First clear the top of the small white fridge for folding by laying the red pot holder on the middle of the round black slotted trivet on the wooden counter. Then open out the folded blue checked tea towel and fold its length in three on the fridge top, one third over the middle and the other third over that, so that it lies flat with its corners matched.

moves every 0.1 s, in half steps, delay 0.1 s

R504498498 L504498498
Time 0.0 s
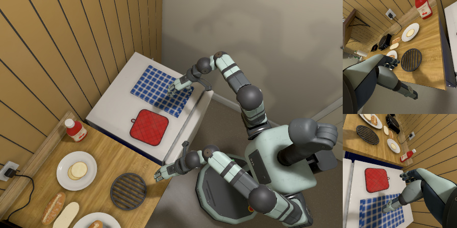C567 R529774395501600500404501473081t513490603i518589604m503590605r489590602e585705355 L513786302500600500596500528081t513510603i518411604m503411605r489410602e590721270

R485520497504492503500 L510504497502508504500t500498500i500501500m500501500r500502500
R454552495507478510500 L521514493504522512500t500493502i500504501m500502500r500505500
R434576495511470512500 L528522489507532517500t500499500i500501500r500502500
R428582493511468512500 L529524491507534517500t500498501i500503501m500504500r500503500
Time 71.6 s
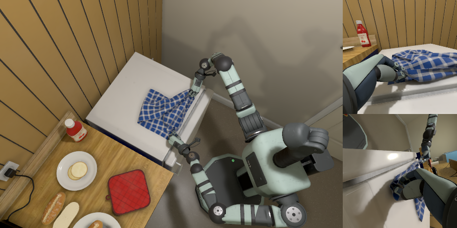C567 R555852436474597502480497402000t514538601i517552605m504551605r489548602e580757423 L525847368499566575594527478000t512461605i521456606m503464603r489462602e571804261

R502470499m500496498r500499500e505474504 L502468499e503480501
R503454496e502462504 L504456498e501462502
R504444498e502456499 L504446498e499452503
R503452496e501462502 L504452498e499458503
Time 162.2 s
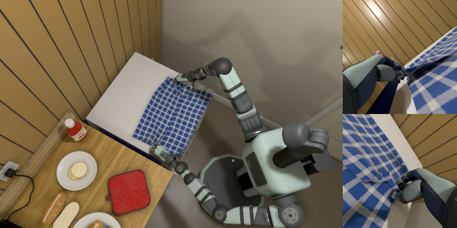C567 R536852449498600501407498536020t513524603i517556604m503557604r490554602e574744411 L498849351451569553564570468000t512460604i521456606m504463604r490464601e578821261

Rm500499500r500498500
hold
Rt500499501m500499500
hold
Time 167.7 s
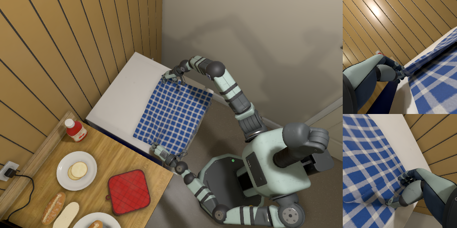C567 R521851453514599496403515521059t513503605i518576606m504574606r490576602e568751411 L498849351451569553564570468000t512460604i521456606m504463604r490464601e578821261

R504492500502500508500
R506488499504500516500
R505490497502500512500i500500501m500500499
Rm501499500
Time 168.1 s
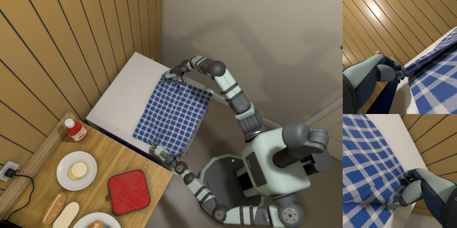C567 R521850454509600498403509521061t513503605i518576605m503577606r490576602e569750412 L498849351451569553564570468000t512460604i521456606m504463604r490464601e578821261

hold
hold
hold
R504496498
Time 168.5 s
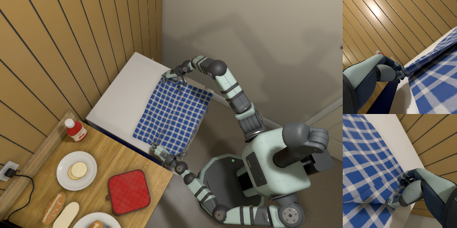C567 R521850453507600498402507521060t513503605i518576606m504576605r490576602e570750412 L498849351451569553564570468000t512460604i521456606m504463604r490464601e578821261

hold
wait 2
R502498499
hold
R512498505500502496500i500501500r500499500
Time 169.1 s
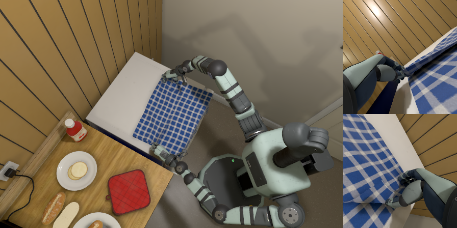C567 R521850453507600498402507521060t513503605i518576606m504576606r490576602e570750412 L498849351451569553564570468000t512460604i521456606m504463604r490464601e578821261

R525496516499508489500t500506500i500498500m500498500r500495500
R530496518498508492500t500513500i500494500m500496500
R524498510500504500500t501519499i499490500m500494499
R517502502502502508500t500498500i500500499m500498500r500499500
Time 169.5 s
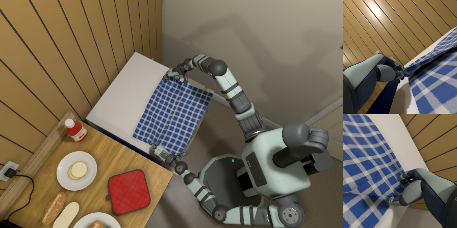C567 R526850456512599496404512525050t513511605i518572606m504574606r490572602e570749412 L498849351451569553564570468000t512460604i521456606m504463604r490464601e578821261

R516504500504502512500t500495500i500500499m500497500r500499500
R515502499503500510500t499495500i500498500m500496500r500496500
R512500498502496508500
R510500497501494506500t500503500m500498500r500498500
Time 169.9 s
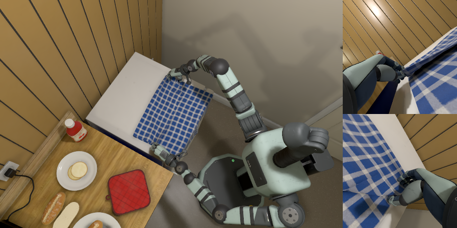C567 R528850457505600499403505525046t513510605i518569605m504569605r490569602e572749413 L498849351451569553564570468000t512460604i521456606m504463604r490464601e578821261

R509500495501496506500t500503500i500496500m500496500r500496500
R507500496501496506500t500505500i500495500m500495500r500495500
R507498496501494506500i500495500
R506498494502492504500t500504500i500495500m500495500r500494500
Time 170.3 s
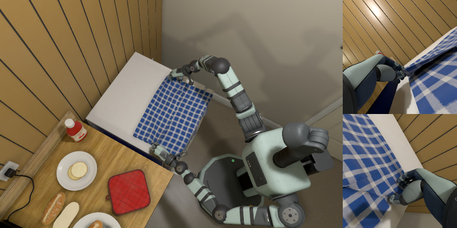C567 R529851456500600499402500521037t513514605i517564606m504564605r490565603e573750415 L498849351451569553564570468000t512460604i521456606m504463604r490464601e578821261

R506498494501490502500t500504500i500496500m500496500
R506498494500490500500t500504500i500495500m500495500r500494500
R507496496500490500500t500505500i500496500m500495500
R506496494500488500500t500505500i500494500m500495500r500494500
